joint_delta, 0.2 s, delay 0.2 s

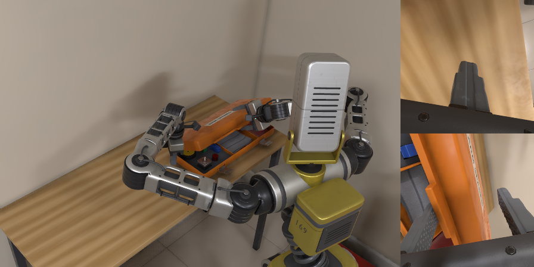R joints 98 48 -98 123 42 -63 -15, 517 -111 178, 77 22 -60, 58 16 80, 72. L joints 105 51 -99 104 100 -91 -55, 440 226 148, 0 0 -100, -96 29 0, 0. Torso joints 326. Base. Camera -612 801 1208, 66 -43 -61, -50 -86 6

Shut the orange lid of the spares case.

R413527463553326501580499 L495501497502495505501500 T505 B500500500
